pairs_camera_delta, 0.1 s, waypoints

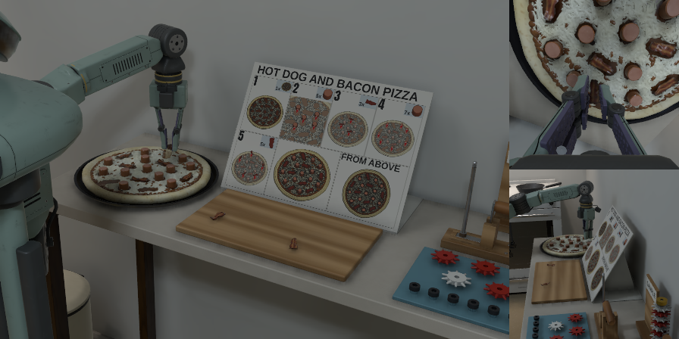R -204 -68 1715, -2 92 40, -100 -3 1, 13. Camera 711, 3 -91 -41

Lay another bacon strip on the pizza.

position x=-6 y=-4 z=+19 rotation rx=+0.8 ry=+0.7 rz=+0.4 grip=-4
